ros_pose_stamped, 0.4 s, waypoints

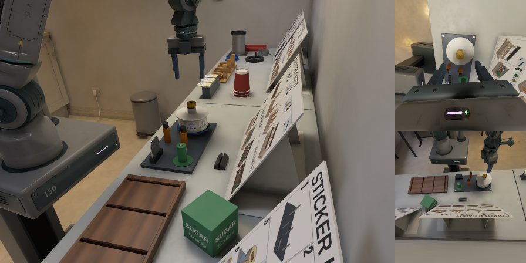R 375 374 972, -1 1 -100, 97 23 -1, 70. Camera 745 -404 1235, -37 80 -48, 92 38 -6
pose: {position: {x: 0.3752, y: 0.3736, z: 0.9723}, orientation: {x: -0.619, y: -0.785, z: -0.001, w: 0.006}}
gripper: {position: 0.0704}

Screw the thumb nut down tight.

pose: {position: {x: 0.3753, y: 0.3735, z: 0.9828}, orientation: {x: -0.620, y: -0.785, z: 0.001, w: 0.006}}
